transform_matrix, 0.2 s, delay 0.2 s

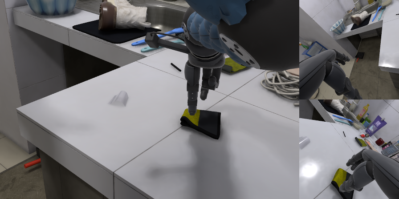R 355 -533 60, 0 0 -100, 93 -38 0, 54, tips 16 12 126, 27 84 128, 6 81 127, -13 40 64. L 361 -41 186, 0 0 -100, -100 0 0, 96, tips 17 13 122, 29 -106 123, 6 -107 125, -18 -107 121. Camera -282 -376 409, 87 -8 -48, -7 -100 4
right matrix: 0.376 0.927 0.001 0.355 0.927 -0.376 -0.004 -0.533 -0.003 0.002 -1.000 0.060; gripper: 0.054; thumb: 0.016 0.012 0.126; index: 0.027 0.084 0.128; middle: 0.006 0.081 0.127; ring: -0.013 0.040 0.064
left matrix: 0.000 -1.000 0.002 0.361 -1.000 0.000 -0.002 -0.041 0.002 -0.002 -1.000 0.186; gripper: 0.096; thumb: 0.017 0.013 0.122; index: 0.029 -0.106 0.123; middle: 0.006 -0.107 0.125; ring: -0.018 -0.107 0.121

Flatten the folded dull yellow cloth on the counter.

right matrix: 0.376 0.927 -0.003 0.317 0.927 -0.376 0.001 -0.562 0.000 -0.003 -1.000 0.136; gripper: 0.096; thumb: 0.017 -0.013 0.122; index: 0.030 0.106 0.123; middle: 0.006 0.107 0.124; ring: -0.013 0.040 0.067
left matrix: 0.000 -1.000 0.001 0.361 -1.000 0.000 -0.001 -0.041 0.001 -0.001 -1.000 0.186
